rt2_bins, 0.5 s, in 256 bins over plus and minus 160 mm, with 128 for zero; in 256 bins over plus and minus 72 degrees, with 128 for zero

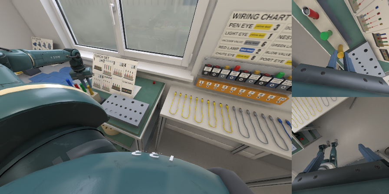R 380 -337 499, 0 0 -100, 0 -100 0, 110. L 271 684 175, 0 0 -100, 82 -57 0, 20. Base. Head 38 44. Camera 94 50 582, 57 44 -70, 61 -79 0

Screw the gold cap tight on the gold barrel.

0 128 128 128 128 128 128 0 128 128 128 128 128 115 220 128 128 128 128 128
